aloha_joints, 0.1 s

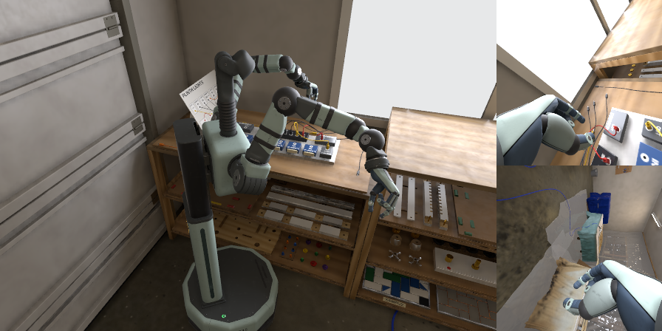R joints 158 -6 -35 99 41 -38 -17, 354 -531 352, -55 -32 -77, 51 -86 0, 11, tips 13 22 104, 13 56 105, 6 37 62, -8 34 55. L joints 151 42 49 98 68 -6 -12, 551 291 303, 13 -13 -98, -90 -43 -6, 11, tips 13 -23 104, 13 -56 106, 5 -36 63, -9 -34 55. Torso joints 666. Base. Camera -161 -1070 996, 21 78 -58, 96 -28 -3
[2.638, 0.730, 0.847, 1.713, 1.189, -0.098, -0.211, 0.14, 0.013, -0.023, 0.104, 0.013, -0.056, 0.106, 0.005, -0.036, 0.063, -0.009, -0.034, 0.055, 2.764, -0.109, -0.610, 1.727, 0.719, -0.665, -0.292, 0.14, 0.013, 0.022, 0.104, 0.013, 0.056, 0.105, 0.006, 0.037, 0.062, -0.008, 0.034, 0.055, 0.666, 0.000, 0.000, 0.000]

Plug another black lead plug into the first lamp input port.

[2.578, 0.660, 0.828, 1.612, 1.204, -0.070, -0.093, 0.14, 0.013, -0.022, 0.104, 0.013, -0.056, 0.105, 0.005, -0.037, 0.063, -0.009, -0.034, 0.055, 2.763, -0.109, -0.610, 1.726, 0.720, -0.665, -0.292, 0.14, 0.013, 0.022, 0.104, 0.013, 0.056, 0.105, 0.006, 0.037, 0.062, -0.008, 0.034, 0.055, 0.666, 0.000, 0.000, 0.000]
